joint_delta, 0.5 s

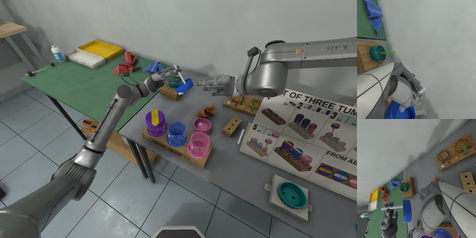R joints 93 72 -97 115 -123 22 -12, 623 -99 253, 28 93 -23, 65 -36 -67, 101, tips 9 -8 134, 26 110 136, 7 109 135, -11 44 71. L joints 32 19 -16 96 93 -34 67, 714 7 256, -8 -91 42, -93 21 29, 3, tips 17 -40 134, 26 -59 136, 8 -59 137, -11 -46 60. Torso joints 730. Base. Camera 135 -2 606, 66 0 -75, 0 -100 0

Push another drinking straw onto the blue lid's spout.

R366512632484478422629499t500500500i500500500m500501500r500500500 L495489493541413578709497t497481493i498509497m498510495r500500500 T501 B500500500
